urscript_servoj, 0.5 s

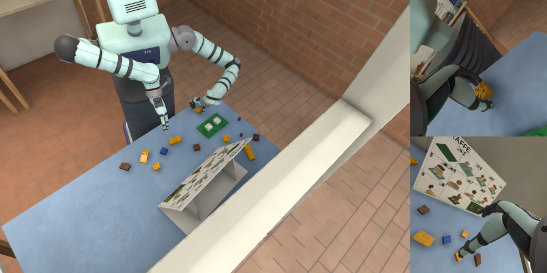R joints 142 41 -110 113 -116 71 -97, 484 3 246, 0 0 -100, 100 0 0, 81, tips 13 -10 103, 18 89 104, 3 89 105. L joints 29 60 -28 121 141 -125 -49, 306 240 20, 0 0 -100, 85 53 0, 48, tips 13 -8 105, 18 -69 106, 3 -69 105. Torso joints 180. Camera 1169 -124 1156, -50 24 -83, 36 93 6
servoj([2.4791, 0.7182, -1.9187, 1.9738, -2.0213, 1.2440, -1.6881]) # right
rq_move(0) # right
set_thumb([0.013, -0.010, 0.103]) # right
set_index([0.018, 0.089, 0.104]) # right
set_middle([0.003, 0.089, 0.105]) # right
servoj([0.5071, 1.0418, -0.4957, 2.1142, 2.4669, -2.1840, -0.8572]) # left
rq_move(102) # left
set_thumb([0.013, -0.008, 0.105]) # left
set_index([0.018, -0.069, 0.106]) # left
set_middle([0.003, -0.069, 0.105]) # left
set_torso([0.180])

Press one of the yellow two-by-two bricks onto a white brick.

servoj([0.5059, 1.0417, -0.4951, 2.1151, 2.4660, -2.1837, -0.8575]) # left
rq_move(138) # left
set_thumb([0.013, -0.014, 0.105]) # left
set_index([0.018, -0.062, 0.106]) # left
set_middle([0.003, -0.062, 0.105]) # left
